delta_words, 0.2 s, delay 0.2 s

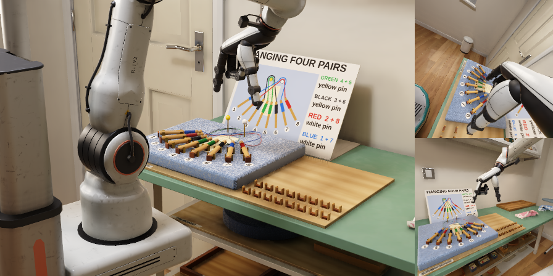R 72 459 1684, -6 100 -4, -59 0 81, 100, tips 21 -16 175, 21 148 176, 9 62 105, -14 57 94, -30 56 84. Camera 713, 0 33 94, 100 0 0

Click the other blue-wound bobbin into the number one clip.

R right 43 up 2 near 50 tipnear 1 ccw 4 open 1t500500500i500500501m500500500l500500500
